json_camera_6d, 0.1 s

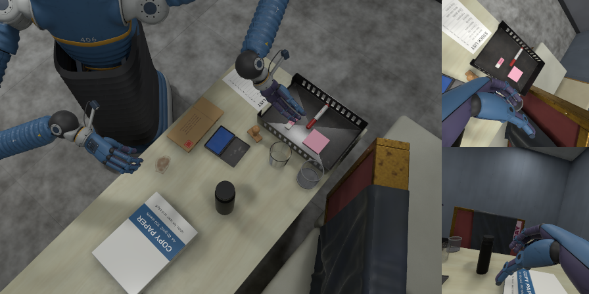R -271 30 1314, 75 29 59, 41 50 -76, 57, tips 15 3 143, 23 74 142, 6 74 142, -10 76 137. L 254 -108 1326, 72 69 -5, -6 -2 -100, 57, tips 15 -3 143, 23 -75 142, 6 -75 142, -10 -76 137. Camera 1486, 0 -38 -93
{"right": {"position": [-0.271, 0.030, 1.314], "rotation": [0.517, -0.815, -0.264, 0.406, 0.505, -0.762], "gripper": 0.057, "thumb": [0.015, 0.003, 0.143], "index": [0.023, 0.074, 0.142], "middle": [0.006, 0.074, 0.142], "ring": [-0.010, 0.076, 0.137]}, "left": {"position": [0.254, -0.108, 1.326], "rotation": [0.690, -0.723, -0.027, -0.057, -0.017, -0.998], "gripper": 0.057, "thumb": [0.015, -0.003, 0.143], "index": [0.023, -0.075, 0.142], "middle": [0.006, -0.075, 0.142], "ring": [-0.010, -0.076, 0.137]}}

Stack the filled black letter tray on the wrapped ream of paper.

{"right": {"position": [-0.230, 0.002, 1.343], "rotation": [0.439, -0.898, -0.038, 0.608, 0.328, -0.723], "gripper": 0.052, "thumb": [0.015, 0.007, 0.143], "index": [0.023, 0.074, 0.142], "middle": [0.006, 0.074, 0.142], "ring": [-0.010, 0.075, 0.137]}, "left": {"position": [0.278, -0.118, 1.355], "rotation": [0.660, -0.721, 0.209, 0.193, -0.106, -0.975], "gripper": 0.051, "thumb": [0.015, -0.008, 0.143], "index": [0.023, -0.075, 0.142], "middle": [0.006, -0.075, 0.142], "ring": [-0.010, -0.075, 0.137]}}
